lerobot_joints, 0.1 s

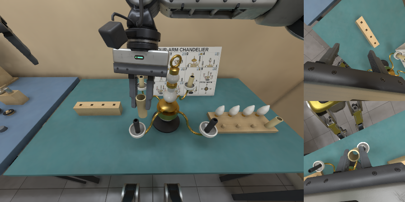R joints 114 13 -93 96 -44 89 93, 296 26 288, -39 6 -92, 18 98 -1, 25. L joints 134 73 -99 112 -76 110 -101, 365 354 356, 20 8 -98, 64 -77 7, 76. Torso joints 363. Base. Head 0 46. Camera 121 0 477, 70 0 -72, 0 -100 0
{"right_j1.pos": 113.7, "right_j2.pos": 13.0, "right_j3.pos": -93.3, "right_j4.pos": 96.1, "right_j5.pos": -43.8, "right_j6.pos": 89.2, "right_j7.pos": 92.7, "right_grip.pos": 22, "left_j1.pos": 134.2, "left_j2.pos": 73.3, "left_j3.pos": -98.7, "left_j4.pos": 112.5, "left_j5.pos": -76.3, "left_j6.pos": 110.1, "left_j7.pos": -100.6, "left_grip.pos": 69, "t1.pos": 362.7, "forward.pos": 0.0, "left.pos": 0.0, "turn_left.pos": 0.0, "pan.pos": -0.1, "tilt.pos": 45.8}

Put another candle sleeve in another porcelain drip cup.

{"right_j1.pos": 111.8, "right_j2.pos": 8.5, "right_j3.pos": -94.0, "right_j4.pos": 93.9, "right_j5.pos": -45.5, "right_j6.pos": 86.9, "right_j7.pos": 92.1, "right_grip.pos": 0, "left_j1.pos": 134.2, "left_j2.pos": 73.2, "left_j3.pos": -98.6, "left_j4.pos": 112.5, "left_j5.pos": -76.2, "left_j6.pos": 110.1, "left_j7.pos": -100.5, "left_grip.pos": 69, "t1.pos": 362.7, "forward.pos": -0.2, "left.pos": 0.0, "turn_left.pos": 0.0, "pan.pos": 0.0, "tilt.pos": 45.7}
